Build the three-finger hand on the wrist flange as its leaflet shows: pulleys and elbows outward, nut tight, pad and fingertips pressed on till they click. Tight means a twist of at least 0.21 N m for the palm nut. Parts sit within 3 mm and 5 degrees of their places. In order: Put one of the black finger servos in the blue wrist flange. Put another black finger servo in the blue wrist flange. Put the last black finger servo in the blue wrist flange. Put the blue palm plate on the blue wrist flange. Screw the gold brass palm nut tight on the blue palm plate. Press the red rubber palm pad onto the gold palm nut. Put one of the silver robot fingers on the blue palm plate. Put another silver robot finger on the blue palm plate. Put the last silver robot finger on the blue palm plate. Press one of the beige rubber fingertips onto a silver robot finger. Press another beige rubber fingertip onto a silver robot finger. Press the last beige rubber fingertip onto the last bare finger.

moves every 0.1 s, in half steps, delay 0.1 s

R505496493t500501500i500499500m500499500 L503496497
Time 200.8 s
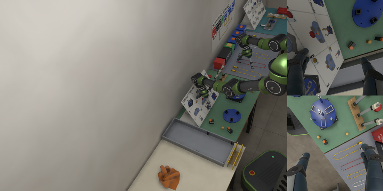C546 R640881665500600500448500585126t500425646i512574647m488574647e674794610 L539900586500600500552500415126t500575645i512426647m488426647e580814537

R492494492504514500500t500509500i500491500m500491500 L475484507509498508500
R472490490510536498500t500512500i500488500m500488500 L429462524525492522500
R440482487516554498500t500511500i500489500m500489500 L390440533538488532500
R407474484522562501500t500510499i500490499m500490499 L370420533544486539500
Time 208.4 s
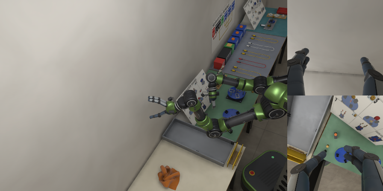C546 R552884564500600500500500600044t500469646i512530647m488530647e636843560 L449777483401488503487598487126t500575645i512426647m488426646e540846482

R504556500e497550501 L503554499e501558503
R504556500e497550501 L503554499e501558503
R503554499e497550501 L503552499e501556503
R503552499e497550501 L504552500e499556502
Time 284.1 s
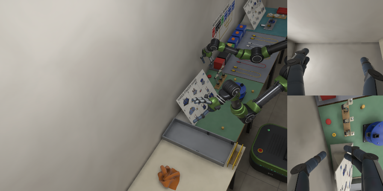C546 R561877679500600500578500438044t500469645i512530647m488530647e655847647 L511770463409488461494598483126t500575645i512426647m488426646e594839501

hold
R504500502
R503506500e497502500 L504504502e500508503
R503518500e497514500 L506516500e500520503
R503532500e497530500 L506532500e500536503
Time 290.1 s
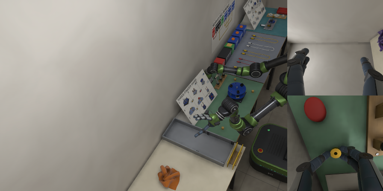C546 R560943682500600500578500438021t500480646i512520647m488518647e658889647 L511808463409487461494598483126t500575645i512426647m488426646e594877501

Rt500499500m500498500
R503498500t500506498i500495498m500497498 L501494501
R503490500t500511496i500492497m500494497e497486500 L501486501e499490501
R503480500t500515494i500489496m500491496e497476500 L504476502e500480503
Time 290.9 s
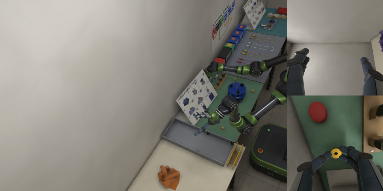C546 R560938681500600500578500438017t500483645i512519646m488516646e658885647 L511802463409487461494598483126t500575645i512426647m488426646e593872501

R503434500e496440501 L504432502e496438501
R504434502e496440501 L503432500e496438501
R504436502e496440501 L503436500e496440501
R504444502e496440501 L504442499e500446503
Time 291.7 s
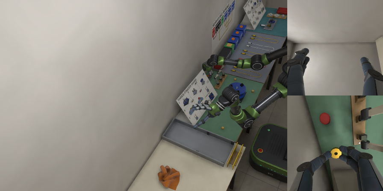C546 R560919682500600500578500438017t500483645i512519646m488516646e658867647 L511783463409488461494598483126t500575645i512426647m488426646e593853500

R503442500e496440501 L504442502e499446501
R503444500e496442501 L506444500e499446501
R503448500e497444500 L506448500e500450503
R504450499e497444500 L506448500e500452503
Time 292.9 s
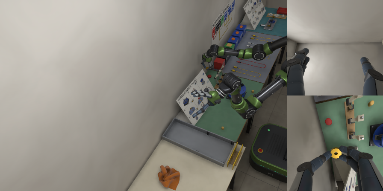C546 R560892682500600500578500438017t500483645i512519646m488516646e658841647 L511756464409487461494598483126t500575645i512426647m488426646e593827501

R504444502e496442501 L506446500e500448503
R506446500e496442501 L506446500e500450503
R506446500e496440501 L504444502e500448503
R504444499e496440501 L504442502e500446503
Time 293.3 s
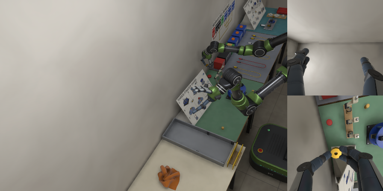C546 R560883682500600500578500438017t500483645i512519646m488516646e658832647 L511747464409488461494598483126t500575645i512426647m488426646e593818500

R503444500e496440501 L504444502e500446503
R503444500e496440501 L506444500e499446501
R503444500e496440501 L506446500e500448503
R504444502e496440501 L504444499e500446503
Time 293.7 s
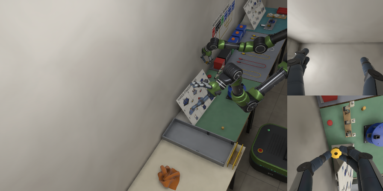C546 R560875682500600500578500438017t500483645i512519646m488516646e658823647 L511739464409488461494598483126t500575645i512426647m488426646e593809501

R506444500e496440501 L504444502e500446503
R506444500e496440501 L504444502e500446503
R506448500e496440501 L504448502e501450504
R503456500e496440501 L506454500e504456504
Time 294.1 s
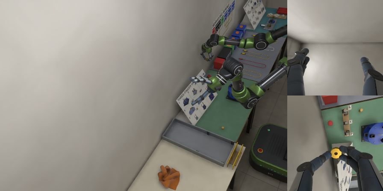C546 R560866682500600500578500438017t500483645i512519646m488516646e658814647 L511730464409488461494598483126t500575645i512426647m488426646e593800501

R503464500e496448501 L506464500e504464504
R503474500e496460501 L506474500e501474504
L504484502
hold
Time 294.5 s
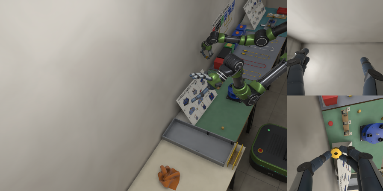C546 R560861682500600500578500438017t500483645i512519646m488516646e658807647 L511725463409487461494598483126t500575645i512426647m488426646e594794501

Rt500511497i500488496
hold
hold
hold
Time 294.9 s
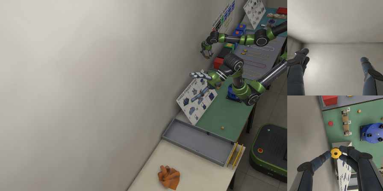C546 R560860682500600500578500438017t500482645i512518646m488516646e658806647 L511724464409488461494598483126t500575645i512426647m488426646e593793501

R506496500
R516496491500498500500
R544498466500492500500
R574508442500488500500
R593526424499486499500
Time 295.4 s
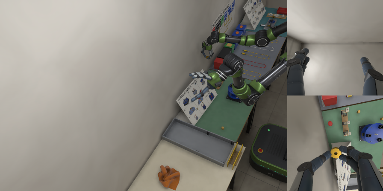C546 R562860680500600500579500439017t500482645i512518646m488516646e660809646 L511724464409488461494598483126t500575645i512426647m488426646e593793501

R602546419499488499500 L507496499
R602562416499488499500
R601572418499490499500
R598576420499490499500
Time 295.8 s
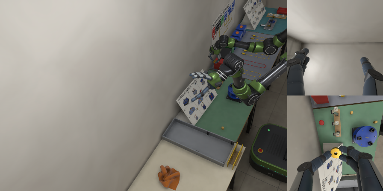C546 R577866667500600500583500445017t500482645i512518646m488516646e676826639 L511724463409487461494598483126t500575645i512426647m488426646e593793501

R595578423499490499500
R593582424499490499500
R593584427499490499500
R593588427499492499500
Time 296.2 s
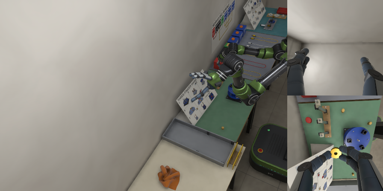C546 R593879654501600500586499450017t500482645i512518646m488516646e693836633 L511724464409488461494598483126t500575645i512426647m488426646e593793501

R592590428499492499500
R587594430499490499500
R580596434499490499500
R568592444499490499500
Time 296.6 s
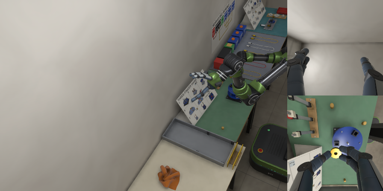C546 R607894642502600499589498454017t500482645i512518646m488516646e709842628 L511724463409487461494598483126t500575645i512426647m488426646e593793501

R553580458499492499500
R535560474500494500500
R521542487500496500500
R509526495
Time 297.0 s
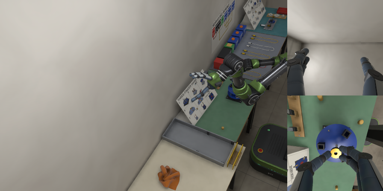C546 R616908634503600499591497459017t500482645i512518646m488516646e718844627 L511724464409488461494598483126t500575645i512426647m488426646e593793501

R504516499
R503508500
R503504500
hold
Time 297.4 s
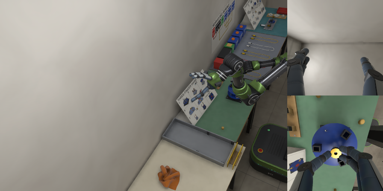C546 R617912633503600499591497460017t500482645i512518646m488516646e718844627 L511724464409488461494598483126t500575645i512426647m488426646e593793501

hold
hold
R501500501
R500502503501500501500
R499504501
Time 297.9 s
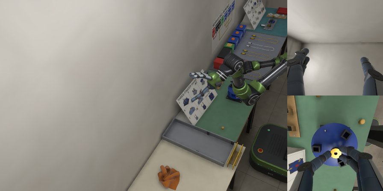C546 R617913633503600499591497460017t500482645i512518646m488516646e718844627 L511724464409487461494598483126t500575645i512426647m488426646e593793501

R500508500
R503510500
R503510500
hold
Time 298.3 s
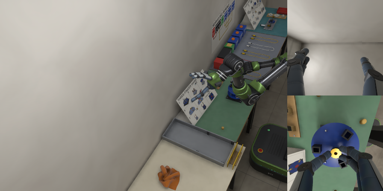C546 R617914633502600500591498460017t500482645i512518646m488516646e718844627 L511724464409488461494598483126t500575645i512426647m488426646e593793501

hold
R503500500
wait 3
R503504500
R503510500500498503500
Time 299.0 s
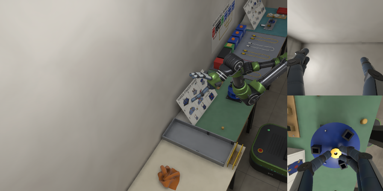C546 R617915633502600500591498460017t500482645i512518646m488516646e717844627 L511724464409488461494598483126t500575645i512426647m488426646e593793501

R504516502
R504516502501506504500t500512495i500489496
R504512502500540503500
R506506500500578503500
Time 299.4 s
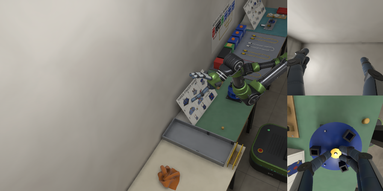C546 R617918633500600500591500458017t500482645i512518646m488516646e718844627 L511724464409488461494598483126t500575645i512426647m488426646e593793501

R506502500499612501500
R506502500500634500500
R504500502500646500500
R504500502501650501500
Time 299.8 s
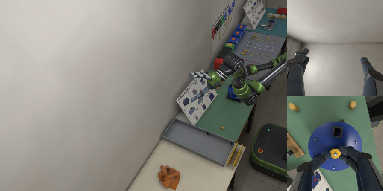C546 R617918633500600498550499413017t500482645i512517646m488515646e712843625 L511724464409488461494598483126t500575645i512426647m488426646e593793501

R506500500503652500500
R504500499501652499500
R504500499500652497500
R504500499499652499500
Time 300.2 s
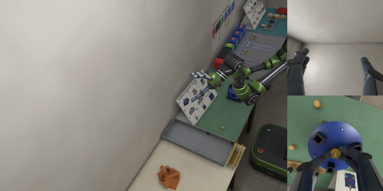C546 R617918634498600499467499405017t500481645i512517646m488515646e698839624 L511724464409488461494598483126t500575645i512426647m488426646e593793501

R504500499499652499500i500492497m500494498
R504500499499652499500
R504500499497652497500
R504500499497652497500
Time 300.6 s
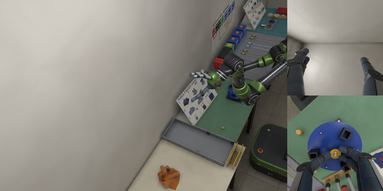C546 R617918634497600501407498463017t500481645i512517646m488515646e685833626 L511724464409487461494598483126t500575645i512426647m488426646e593793501

R503500497496652498500
R501500499497652500500
R501500499497652500500
R501500499496652501500
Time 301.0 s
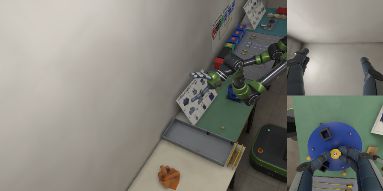C546 R617918633499600502411498546017t500482645i512517645m488515646e682831631 L511724463409487461494598483126t500575645i512426647m488426646e593793501

R501500499496654501500
R501500499497654503500
R500500500497654503500
R500500500497652503500
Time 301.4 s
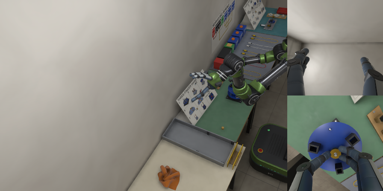C546 R617918633500600503477498597017t500482645i512517646m488515646e693836634 L511724463409487461494598483126t500575645i512426647m488426646e593793501

R501498501497652503500
R501498501498652504500
R501500501498650504500
R501500501498642504500
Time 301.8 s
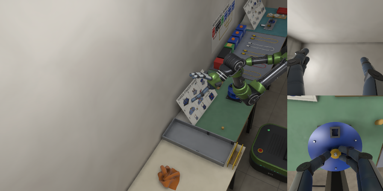C546 R617918633502600502558497581017t500482645i512517646m488515646e708842631 L511724463409488461494598483126t500575645i512426647m488426646e593793501

R501498501498622507500
R501498501498580507500
hold
hold
